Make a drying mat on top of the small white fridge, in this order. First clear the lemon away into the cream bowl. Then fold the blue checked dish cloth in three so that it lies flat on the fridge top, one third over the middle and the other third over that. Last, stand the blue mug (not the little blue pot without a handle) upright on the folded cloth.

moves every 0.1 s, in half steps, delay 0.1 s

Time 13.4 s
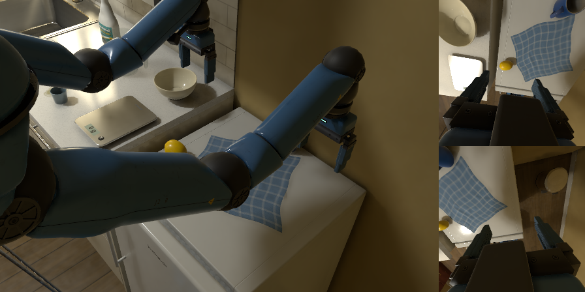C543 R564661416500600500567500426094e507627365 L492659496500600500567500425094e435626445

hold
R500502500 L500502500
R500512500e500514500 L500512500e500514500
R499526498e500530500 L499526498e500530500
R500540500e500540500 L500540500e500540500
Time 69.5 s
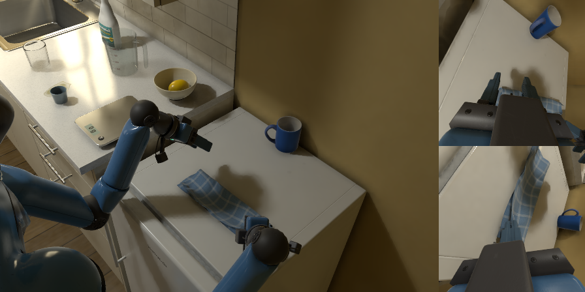C543 R526725411486572568505432573012e485736337 L501707477565571528567466434062e424726430

R502490499502500499500 L591478539521522494500
R502488496503502497500 L593482538523522494511
R502488490503502497500 L592490536525520493500
R505490483506502498500 L589496536525520490500
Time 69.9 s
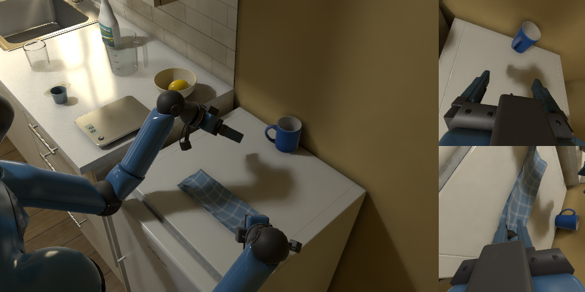C543 R526722410488571569505431572024e485736337 L522703486572564528553476419094e433717434

R506488479509502495500 L585500534527520488500
R507484477511504491500 L582504531528518490500
R508478472512506490500 L577510528528516490500
R512472470513506487500 L569514524527514488500
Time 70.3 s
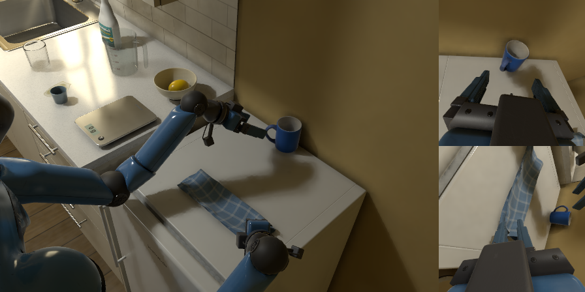C543 R528719405493566574503426567024e483738333 L541704493580553528540489409094e438711436

R512466467513506487500 L552512517521510491500
R513460466513506487500 L537508511515506493500
R510464468 L518504506509504495500
R507474474497500500500
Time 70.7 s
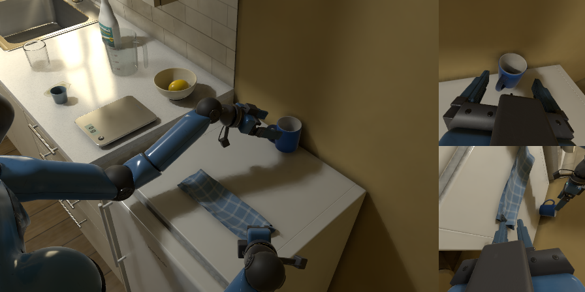C543 R531712398502560580499420560024e484738329 L551706496585545529533500406094e440708437

R504486486
R502494496 L500500500
hold
hold
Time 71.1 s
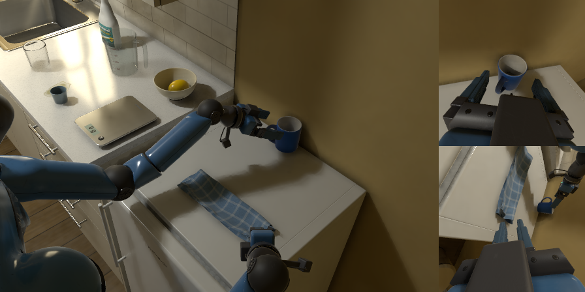C543 R531709395502561579499421561024e486737330 L551706496585544529532501405094e440708437

R504502507500506500493 L517508505500496500500
R510504515498512501500 L536516509500492500500
R515506521495520504500 L544518513499490498500
R520508528492524506500 L541520515497492500500
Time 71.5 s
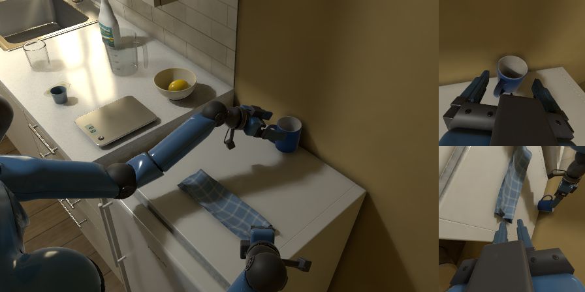C543 R533710397506562578504422562023e485737331 L556708498584544533536501407094e444704437

R520510530488526507493 L534516513
R520510530486528509500 L527512511500498500500
R517510530486528509497 L524512511
R518510529488528507500 L522512508500498500493
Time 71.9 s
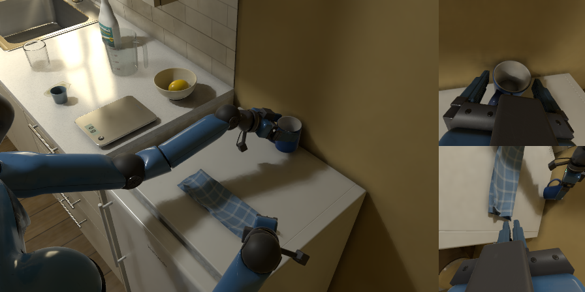C543 R537712404517569570522428566004e487735338 L564712501583544535539500408094e449695438

R518510529489528506497 L514506504
R520508530492530506500
R518508529491530505500
R517510527489528506500 L497500500500500500493
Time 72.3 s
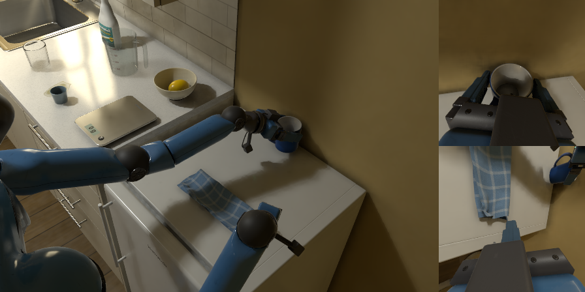C543 R542715411528576559540435565000e487732345 L567713502583544535540500408087e450692439

R516512526488528507500
R515518521486524509500 L500500500500500500493
R509528514485514510500
R502536506488506510500 L500504500500502500493
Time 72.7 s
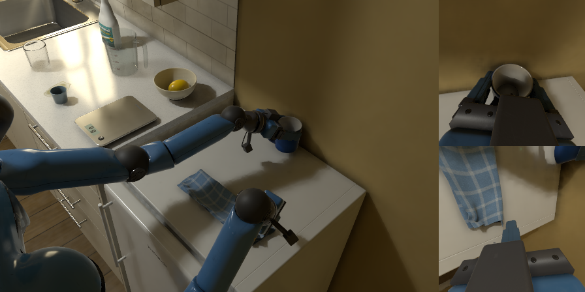C543 R545718416533583546556444562000e488729352 L566713502583544535540499408078e450692439

R497538503492502506500
R496536498
R496530498 L500504500500500500504
R497522497
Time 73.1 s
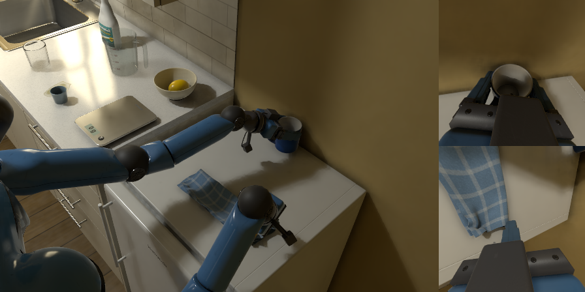C543 R545726416530586541559450563000e486731350 L566713502583544535539500408078e450692439

R499514498
R498506501
R493494501
R486482499
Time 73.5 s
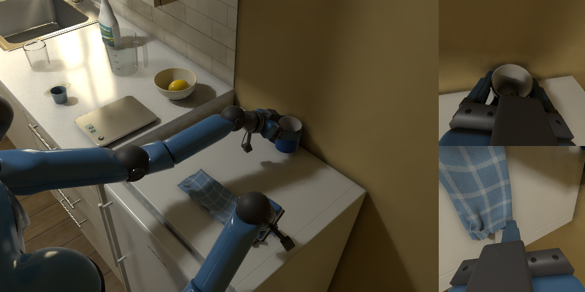C543 R544729416530586541559449563000e485732349 L566713502583543535539500408078e450692439

R476480499
R466486497
R464496491503500497500
R466506484505500496500
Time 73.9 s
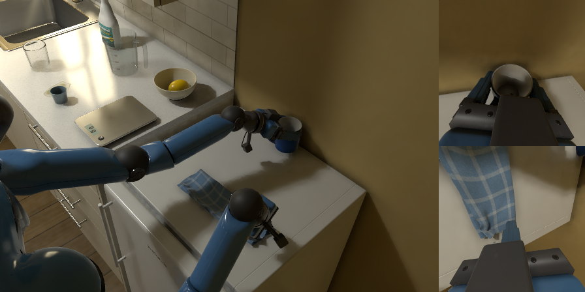C543 R538725415531586541558449563000e482733349 L566713502583543535539500408078e450692439

R472510479503500497500
R477510475
R484510474
R488510476
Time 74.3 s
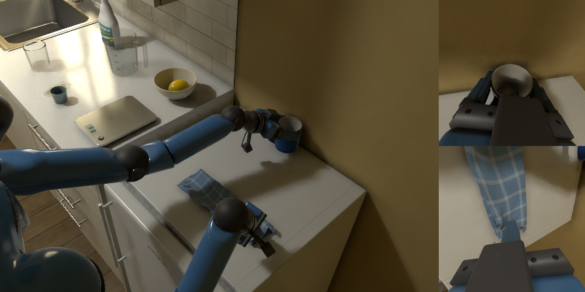C543 R532727410532584543557446562000e477737344 L566713502583543535539500408078e450692439

R492510484
R495508491
R498500491
R498492491502500499500
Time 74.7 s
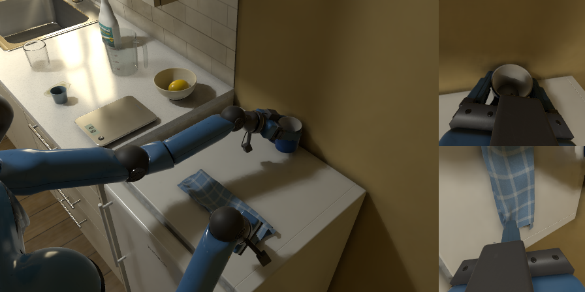C543 R530729407532584543558447562000e475738341 L566713502583543535539500408078e450692439

R497480484506500495500
R497468477511500491500
R503462475515500493500
R508458472516498495500
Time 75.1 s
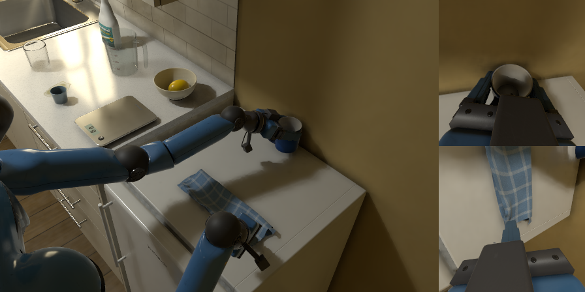C543 R530724403536580548555440559000e475739338 L566713502583543535539500408078e450692439

R513448466519496495500
R515442462522496495500
R513448466520498496500
R509462477516498497500
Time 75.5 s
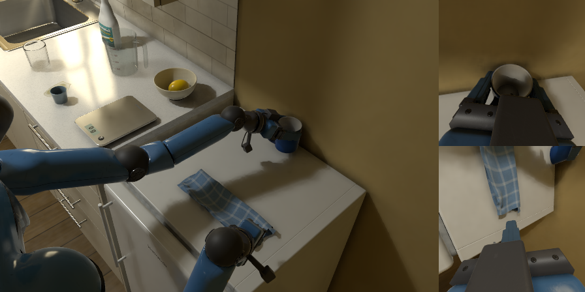C543 R533712395537570560551430550000e478739334 L566713502583543535539500408078e450692439

R505480488
hold
hold
hold
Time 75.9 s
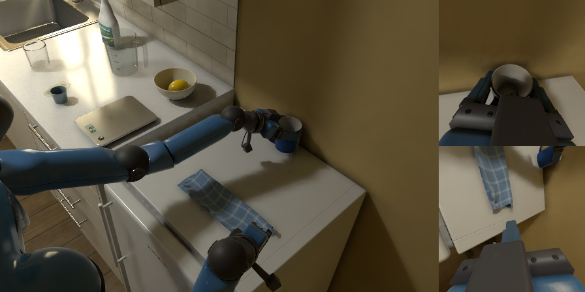C543 R534708393538567564550427547000e479739333 L566713502583543535539500408078e450692439

L492486494
L482466484
L474446475
L467442463
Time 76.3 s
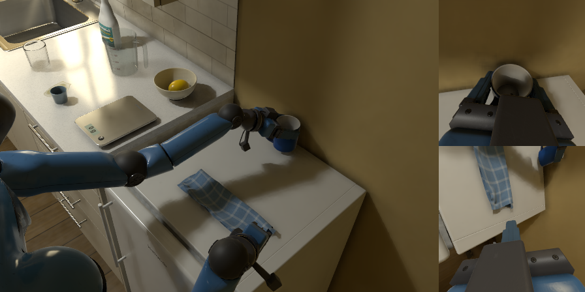C543 R534709393537567564550427547000e479739333 L563708499583544535539499408078e448698437

L457450447
L450464435
L446478428
L444486425
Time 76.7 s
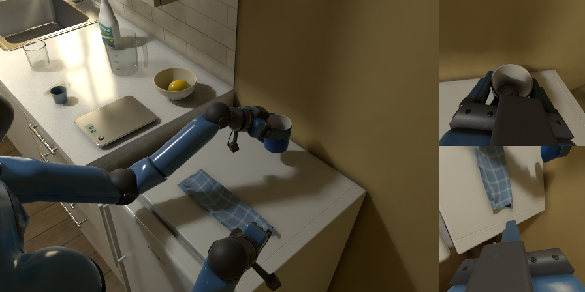C543 R534709393537567564550427547000e479739333 L552701485583544535539500408078e442711430

L443490420
L441490422
L443490420
L443490420
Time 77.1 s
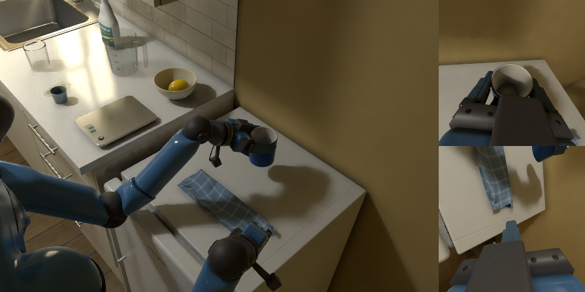C543 R534708393537567564550427547000e479739333 L539699468583544535539500408078e434723421

L442494423
L444496425
L445500426
L446504428
